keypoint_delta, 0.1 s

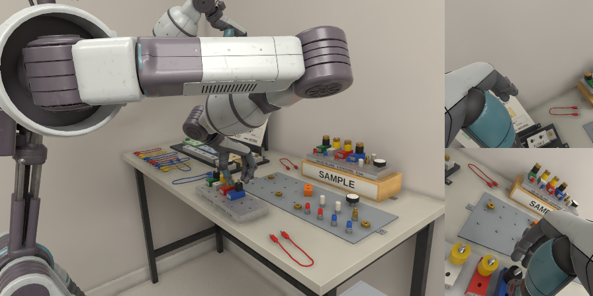R 24 429 1054, 5 100 1, 92 -5 40, 30, tips 21 33 153, 34 83 155, 9 83 154. L 50 46 1351, 0 100 0, -79 0 -62, 119, tips 22 14 152, 30 -130 154, 6 -130 154. Camera 1372, -2 29 96, 100 7 0

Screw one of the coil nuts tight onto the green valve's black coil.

R510475502504501502496501498t500500500i500500500m500500500 L500500500
